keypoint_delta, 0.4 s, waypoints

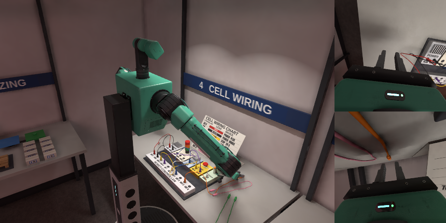R 504 1051 1236, 78 50 37, -43 0 90, 27. L -64 897 1820, 0 100 0, 55 0 -83, 27. Base. Camera 1089, 0 42 91, 100 1 0

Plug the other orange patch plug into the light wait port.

R510522504502498501502498501 L500500500 B500500500
